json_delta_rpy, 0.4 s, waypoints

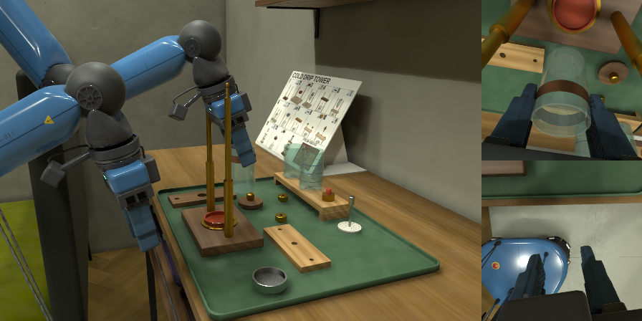R 361 -279 94, 21 3 -98, 15 -99 0, 40. L 571 -141 162, 35 0 -94, 0 100 0, 52. Base. Camera 309 -857 378, 33 90 -29, 94 -34 0

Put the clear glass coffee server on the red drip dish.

{"right": {"position": {"x": -0.3, "y": 0.1, "z": 0.1}}, "left": {"position": {"x": -48.6, "y": 0.2, "z": -39.0}, "rotation": {"roll": 0.1, "pitch": 0.1, "yaw": 0.0}, "grip": 0.44}}
